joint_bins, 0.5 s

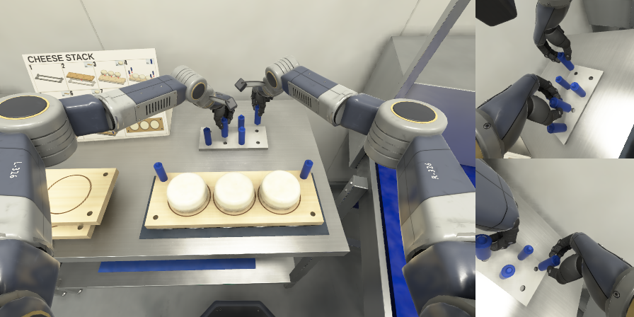R joints 8 83 -94 36 76 -46 22, 737 -74 114, 0 0 -100, 98 21 0, 17, tips 15 32 124, 24 64 125, 6 63 125, -10 42 56, -22 41 52. L joints 16 86 -102 55 86 -42 13, 674 46 113, 0 0 -100, -87 50 0, 17, tips 15 -31 124, 23 -63 125, 6 -62 125, -10 -41 57, -22 -41 52. Torso joints 582. Base. Head 0 52. Camera 111 0 637, 62 0 -79, 0 -100 0

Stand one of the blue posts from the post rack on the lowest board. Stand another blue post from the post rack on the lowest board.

131 132 129 134 127 124 131 6 128 128 128 128 128 128 128 128 128 127 128 128 128 129 127 130 132 130 133 128 124 130 5 128 128 128 128 128 128 128 128 128 128 127 127 128 128 128 128 128 128 128 128 128
